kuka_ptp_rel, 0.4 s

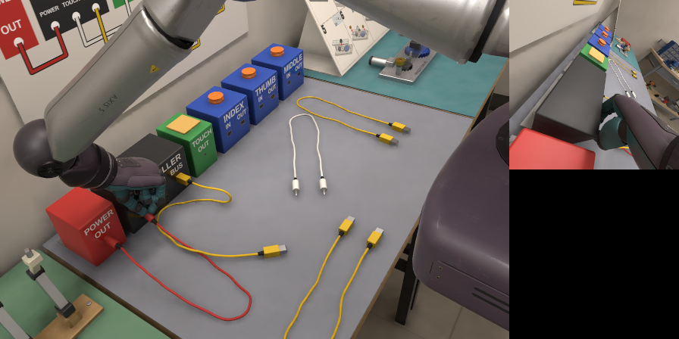R joints -15 79 31 56 117 -82 -31, 597 185 850, 3 2 -100, -4 -100 -2, 0, tips 11 43 122, 23 57 125, 6 57 126, -10 41 60, -21 41 55. Torso joints 789. Base. Camera 43 451 1394, 55 -54 -64, -75 -66 -8

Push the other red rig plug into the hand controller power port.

PTP_REL {A1 0.71, A2 -1.56, A3 -0.11, A4 3.43, A5 -0.08, A6 0.56, A7 2.17}
SET_base({forward 0.5, left 0.3, turn_left 0.03})
